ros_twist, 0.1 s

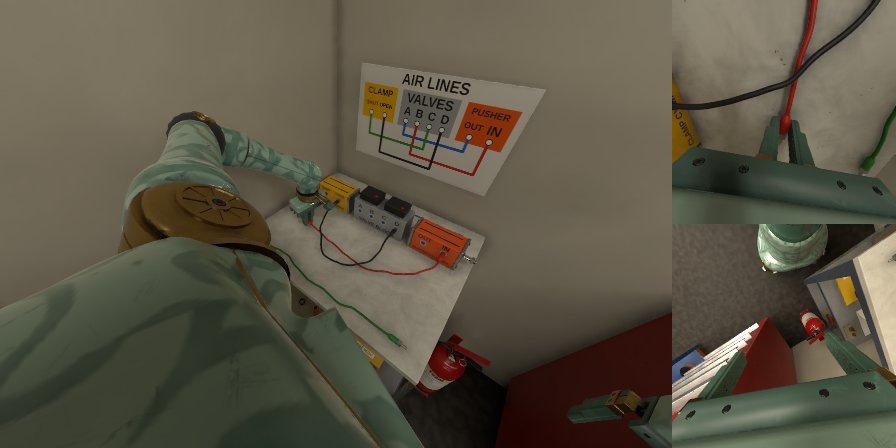R 390 -133 185, 0 0 -100, 0 100 0, 110. L 303 621 25, -2 14 -99, -98 -20 -1, 14. Base. Head 59 45. Camera 88 71 585, 37 61 -70, 85 -52 0

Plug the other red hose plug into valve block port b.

right_twist: {linear: {x: 0.000, y: 0.000, z: 0.000}, angular: {x: 0.00, y: 0.00, z: 0.00}}
right_gripper: {position: 0.110}
left_twist: {linear: {x: -0.173, y: -0.179, z: 0.028}, angular: {x: -0.04, y: 0.02, z: -0.22}}
left_gripper: {position: 0.000}
cmd_vel: {linear: {x: 0.000, y: 0.000}, angular: {z: 0.00}}
head: {pan: 0.00, tilt: 0.00}
